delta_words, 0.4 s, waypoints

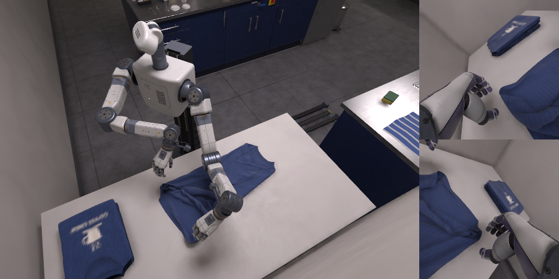R -223 1041 556, 0 100 0, -54 0 -84, 42, tips 15 18 125, 21 76 126, 4 76 125, -13 76 122, -28 78 109. L -28 1040 269, -8 100 -5, 84 9 53, 42, tips 15 -18 124, 21 -75 125, 4 -76 125, -13 -76 122, -28 -78 109. Base. Camera 1183, 0 81 59, 100 0 0

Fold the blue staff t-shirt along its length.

R left 1 close 1t500500500i500499500m500500500r500500500l500499500 L left 37 down 67 near 4 cw 9 close 1t500500500i500500500m500500500r500501500l500500500
